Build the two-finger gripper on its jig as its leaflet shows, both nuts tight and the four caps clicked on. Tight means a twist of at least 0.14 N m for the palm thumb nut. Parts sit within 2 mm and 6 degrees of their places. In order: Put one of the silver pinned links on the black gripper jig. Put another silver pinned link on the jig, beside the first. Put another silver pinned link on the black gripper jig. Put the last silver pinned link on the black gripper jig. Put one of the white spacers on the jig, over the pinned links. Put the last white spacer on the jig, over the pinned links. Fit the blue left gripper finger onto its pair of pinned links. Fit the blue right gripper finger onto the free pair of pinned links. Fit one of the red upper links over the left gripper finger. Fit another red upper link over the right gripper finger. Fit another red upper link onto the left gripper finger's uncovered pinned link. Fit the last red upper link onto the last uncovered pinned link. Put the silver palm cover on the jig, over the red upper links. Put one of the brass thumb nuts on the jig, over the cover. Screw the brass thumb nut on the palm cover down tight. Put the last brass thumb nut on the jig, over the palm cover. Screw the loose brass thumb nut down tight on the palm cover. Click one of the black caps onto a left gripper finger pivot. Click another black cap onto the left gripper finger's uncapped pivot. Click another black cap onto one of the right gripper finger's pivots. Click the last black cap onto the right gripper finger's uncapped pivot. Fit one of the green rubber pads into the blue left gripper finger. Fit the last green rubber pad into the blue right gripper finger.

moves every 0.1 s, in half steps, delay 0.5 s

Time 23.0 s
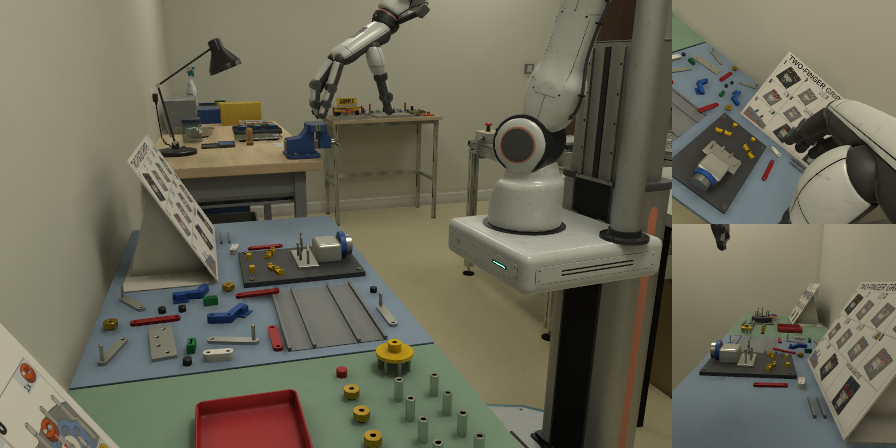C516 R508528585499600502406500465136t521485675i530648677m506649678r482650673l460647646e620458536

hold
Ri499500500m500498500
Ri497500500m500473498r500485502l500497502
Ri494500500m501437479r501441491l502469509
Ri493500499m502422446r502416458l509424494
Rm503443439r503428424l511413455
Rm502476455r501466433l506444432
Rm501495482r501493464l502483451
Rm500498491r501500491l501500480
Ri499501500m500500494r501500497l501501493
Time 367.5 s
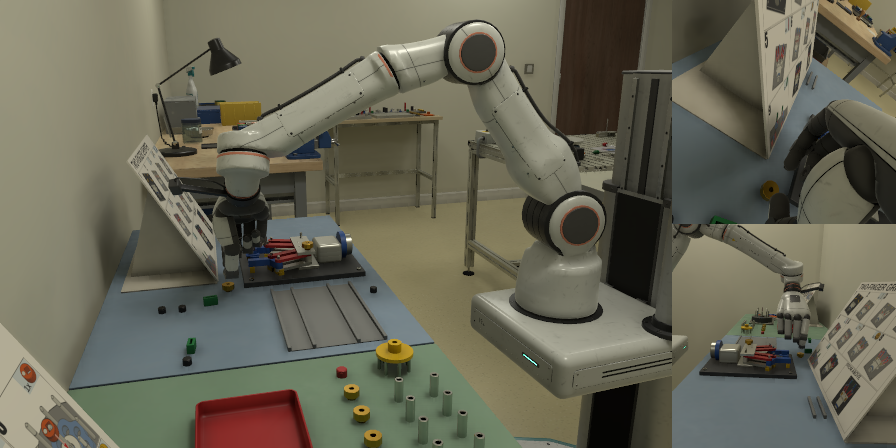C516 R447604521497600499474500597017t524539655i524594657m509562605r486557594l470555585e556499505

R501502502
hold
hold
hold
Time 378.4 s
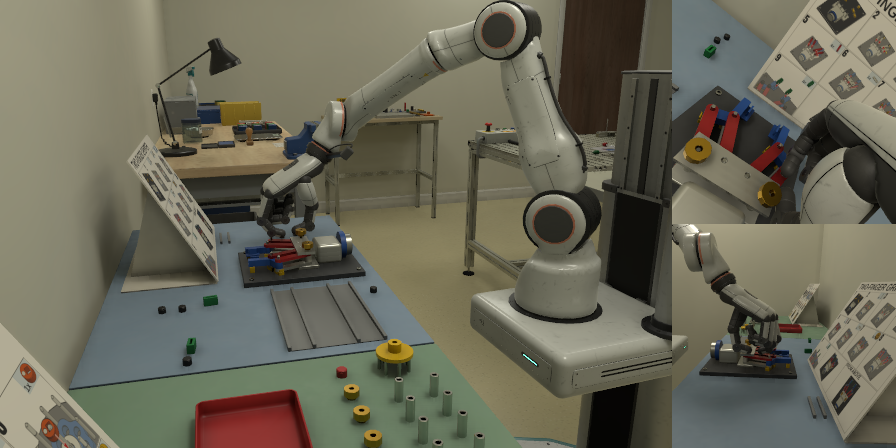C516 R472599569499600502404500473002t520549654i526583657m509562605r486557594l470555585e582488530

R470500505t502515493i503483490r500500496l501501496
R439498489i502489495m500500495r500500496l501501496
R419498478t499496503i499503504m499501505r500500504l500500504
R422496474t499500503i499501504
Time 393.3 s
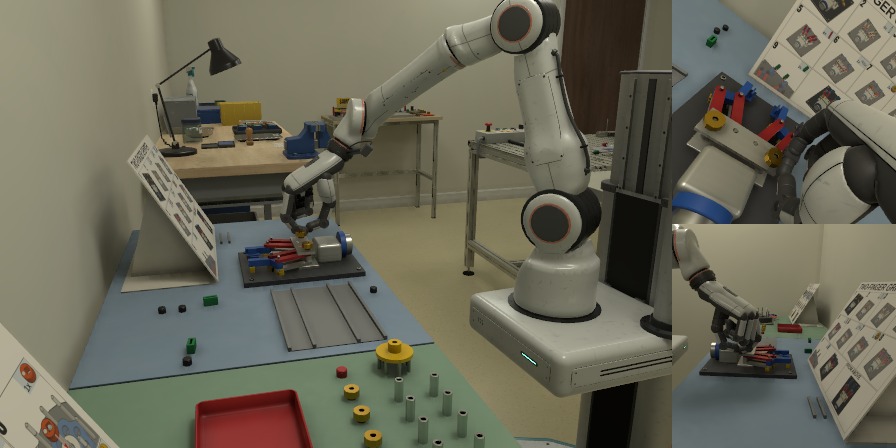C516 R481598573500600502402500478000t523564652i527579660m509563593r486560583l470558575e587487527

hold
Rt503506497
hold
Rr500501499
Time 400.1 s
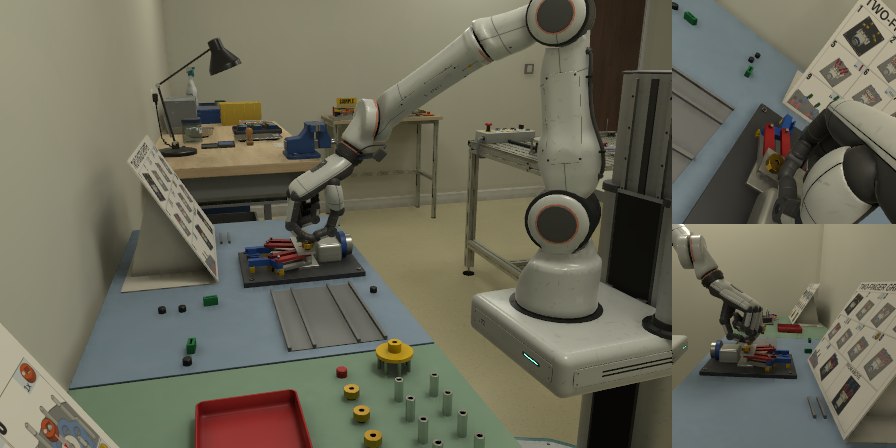C516 R485596550498600502403499476000t522562653i526576658m509563592r485560582l469558575e598484518

hold
Rt504513493i501484490
Rt503512494i500485491
hold
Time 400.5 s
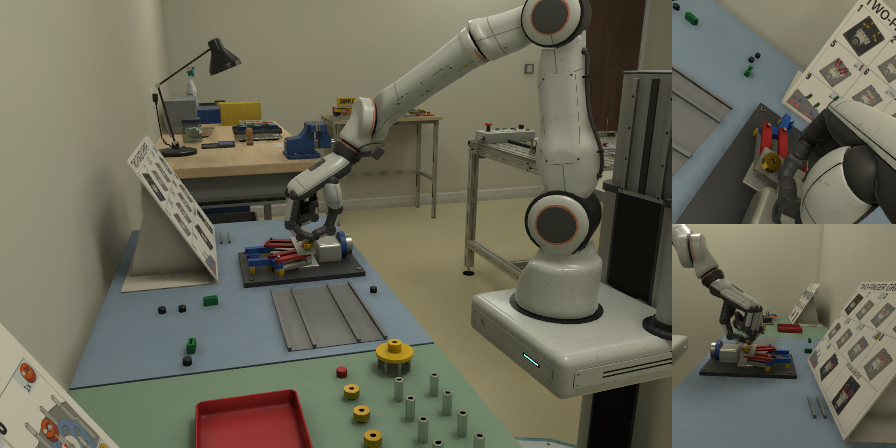C516 R484595552499600502403500474000t522561653i526575658m509563591r486561581l469559574e597484519

Rm500499501
Rt504510495i501487492r500500501l501500501
hold
Rm500500501l501499501
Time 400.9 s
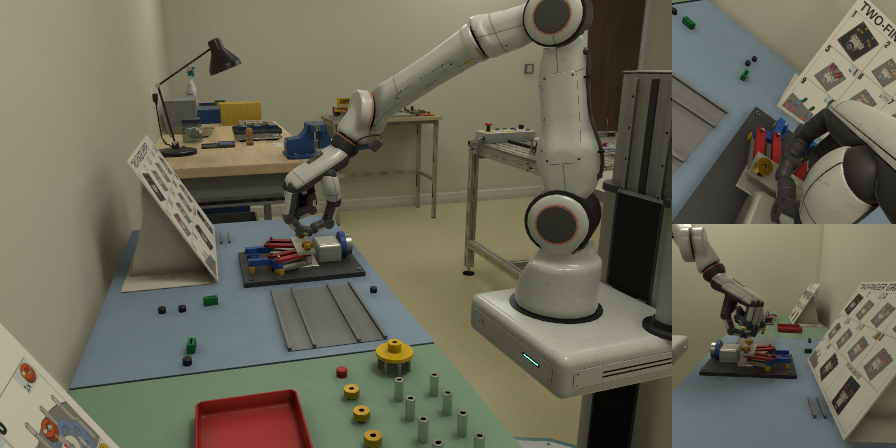C516 R484592552500600502403500474000t523561653i529575658m509564591r486561581l469559573e597484518

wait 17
R500498500
R494488494500504500500t503508496i500489493m500500502r500499501l500500501
R486478485500508500500t502497499i499499496m500499506r500499502l501498503
R466484469500516500500t502487501i498510498m500498511r500498509l501498508
R449498454500524500500t502484502i498514499m500497507r500498509l500499506
R444508446500528500500m500498505r500500505l500500505
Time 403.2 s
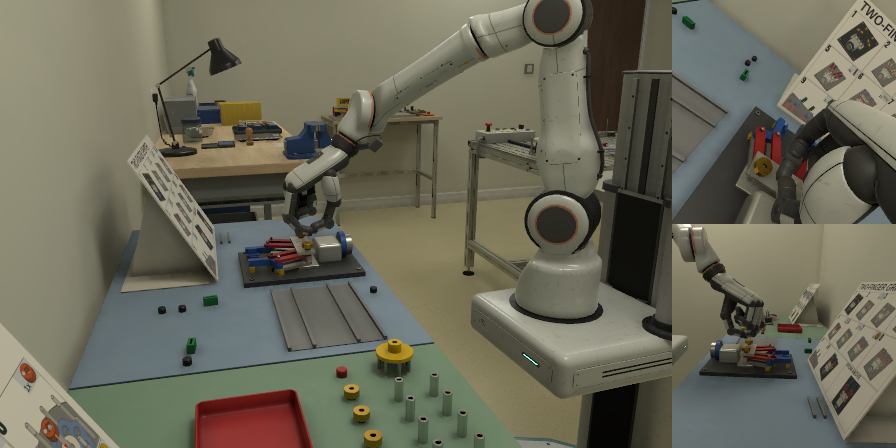C516 R484592552500600502403500474000t523561653i528575658m509563592r486560582l469558574e597484518

R446510445499528503500m499501503r500500503l500500503
R444510446499526503500t500498500m499501502r500500502
R442512447499524503500m500501502
R441514445501522502500m500501502r500499502
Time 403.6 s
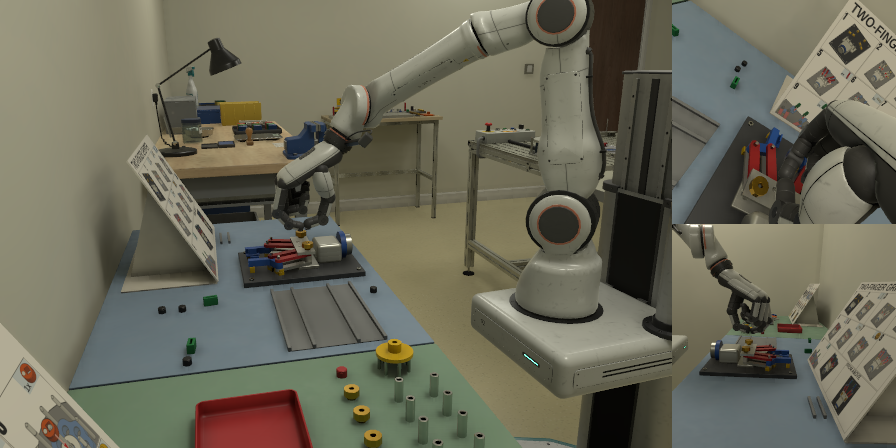C516 R478589548500600502401501483000t524554653i527580655m509561601r486558588l470556580e598484517

R438512444501520502500r500499501l501500501
R435510442500522504500m500501501
R434510440499522503500
R428510435499522503500
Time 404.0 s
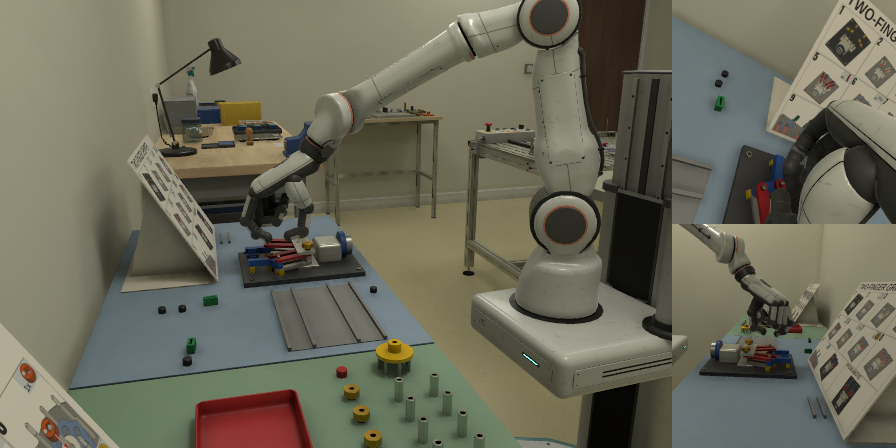C516 R466592536501600501400501504009t524544655i525589657m509561604r486558593l469556584e593485517

R421510432499524503500
R420510430501522502500
R420512430501522502500
R423516428502520503500
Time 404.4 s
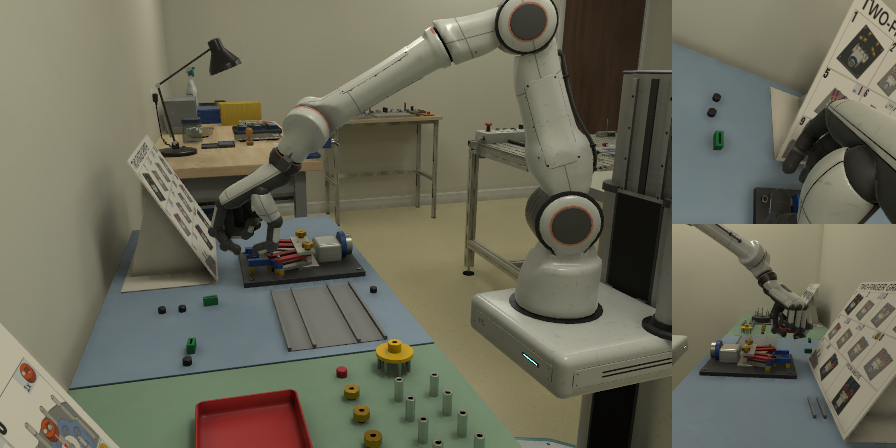C516 R452595524501600501402501521010t524544655i525590657m509562605r486557594l470556585e582487516

R436516437500518504500
R454516451499514503500
R471516469499508503500
R487514487
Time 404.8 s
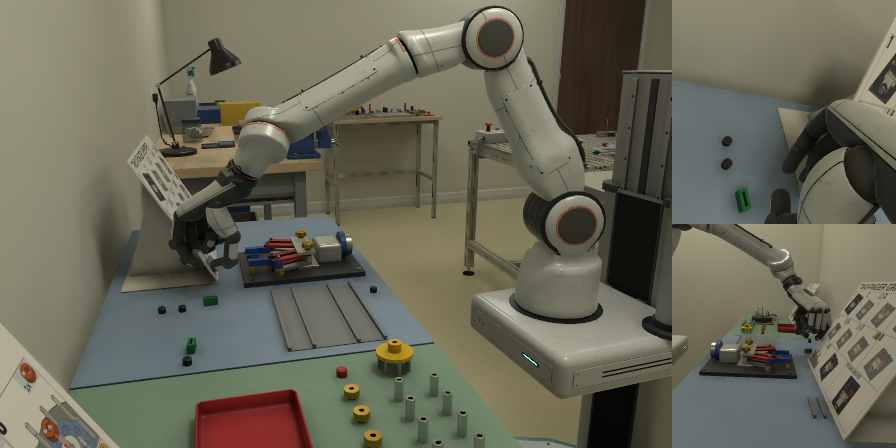C516 R434597509501600500407501538010t524544655i525590657m509562605r486557594l470556585e566493511

R496508498
hold
R503498501500502500500
hold
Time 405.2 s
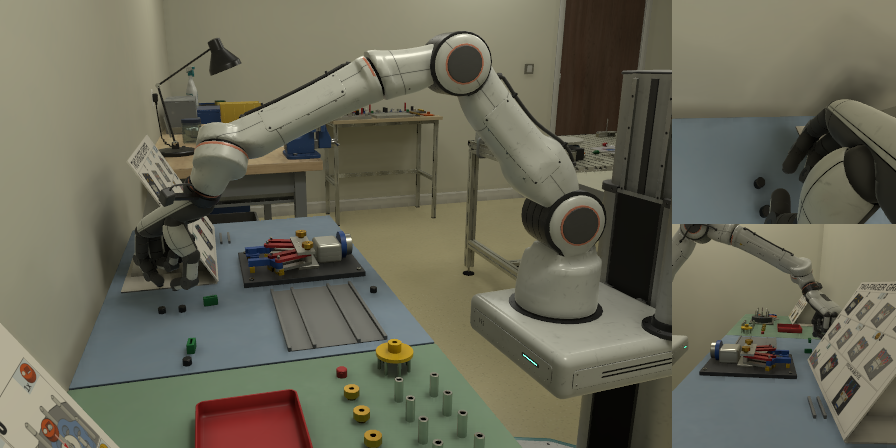C516 R422601496501600500413501549010t524544655i525590657m509562605r486557594l470556585e551503503

hold
R496512498
R493526497
R495536496
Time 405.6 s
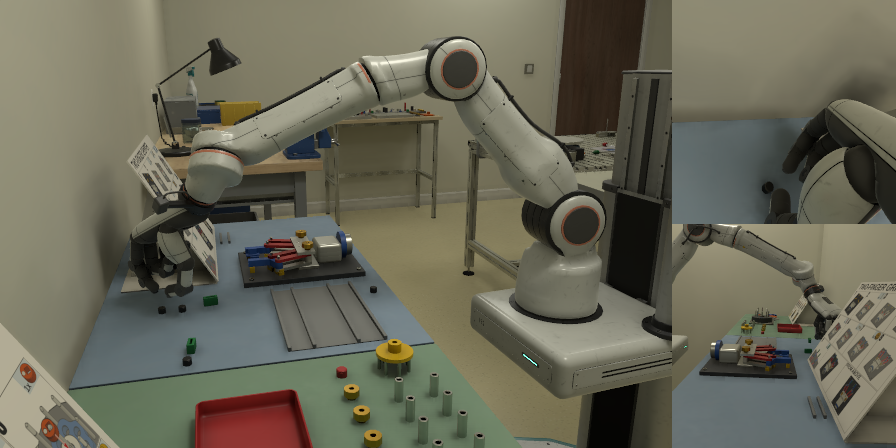C516 R420603496500600500413500550010t524544655i525590657m509562605r486557594l470556585e549505502

R497536495
R501526497
R502514499
hold
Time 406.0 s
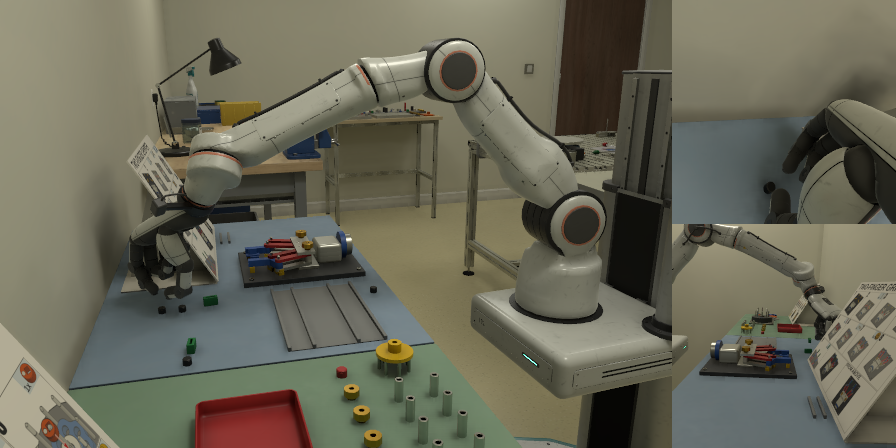C516 R420605495500600501414500550010t524544655i525590657m509562605r486557594l470556585e548506502

R501502502
hold
hold
R503500501t500503500i500498501
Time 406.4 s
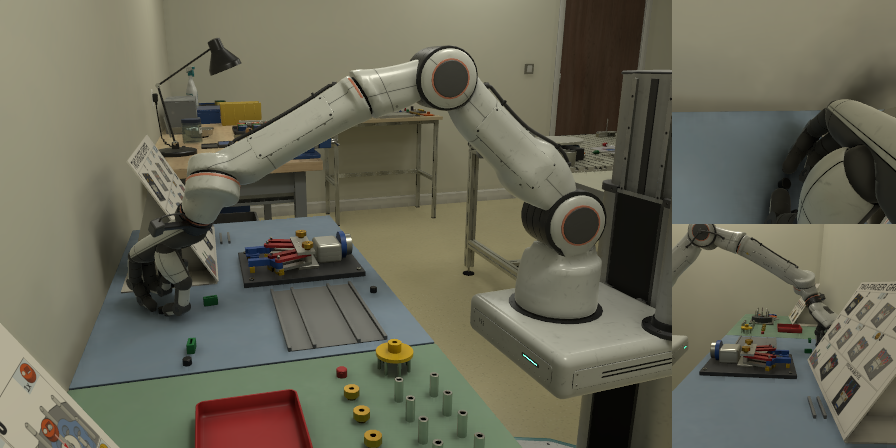C516 R419612494500600501414500550010t524544655i525589656m509562605r486557594l470556585e545508501

Rt500505500i500496501
hold
Rt500503500i501495500
Rt500503500i501495500
hold
Rt500503500i500496501
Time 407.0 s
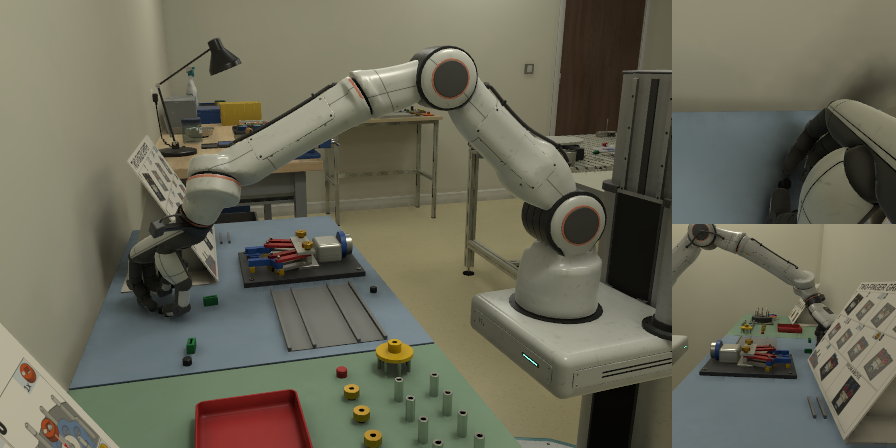C516 R419612494500600501414500550008t524546655i525588656m509562605r486557594l470556585e545508501

Rt500500499i500499500
Rt500503497i500497498m500500497r500501497l500500497
Rt501506496i501494496m500499495r500500496
Rt501507497r500500496l501500496
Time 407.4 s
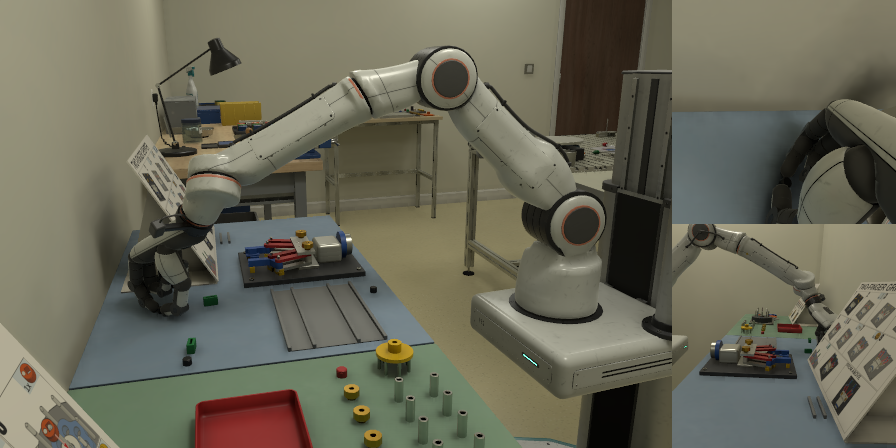C516 R419612494500600501414500550000t524550655i526582656m509562605r486557594l470556585e545508501

R501490502t501507498i501494498m500500495r500500496l501501496
R502482503m500500495r500500496
R507468507500498500500i501493498r500500496l501501497
R516460518t501507498i501492497m500500496r500501496l500501497
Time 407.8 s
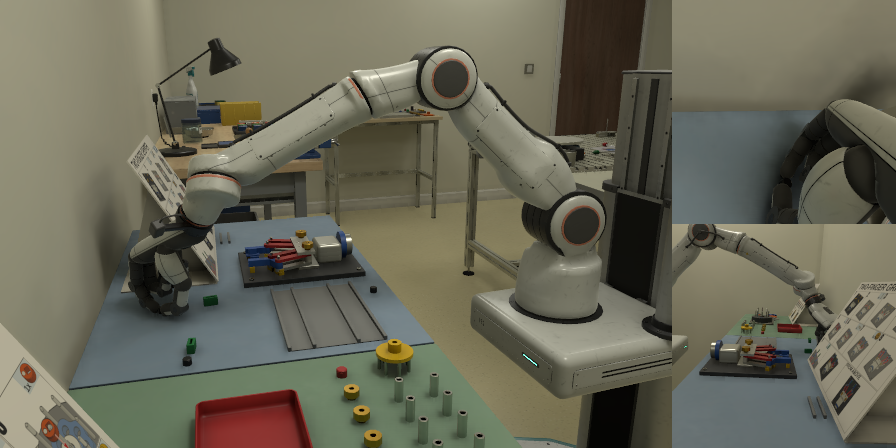C516 R419612494500600501414500550000t524551653i526581655m509562603r486557592l470556583e545508501

R540462541498498501500t501507497m500500496r500501496l500501497
R565470565498498501500
R580478577500496500500t501507497m500501496r499501496l500501497
R588482579500496500500t501508497l500501497
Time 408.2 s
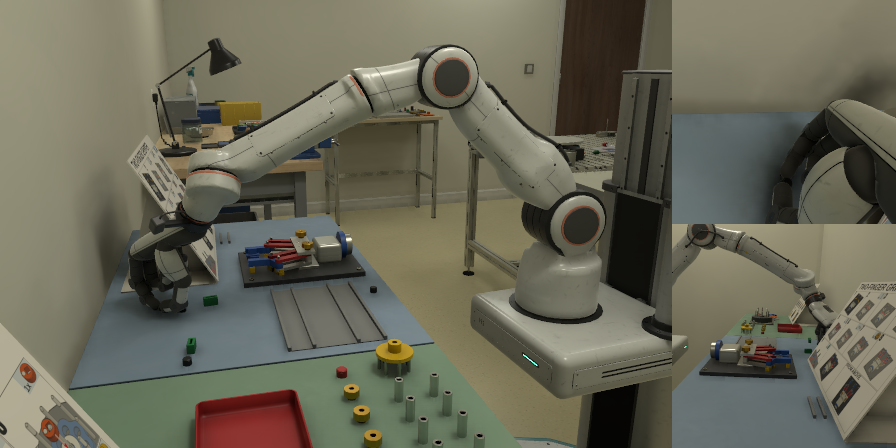C516 R419610495500600501413500550000t525552654i526581656m509561597r486557587l470557579e546508501

R591482580499496498500m500501497r499501497
R594480580499496498500m500502498r500502498
R594478577499496498500
R593478571499496498500
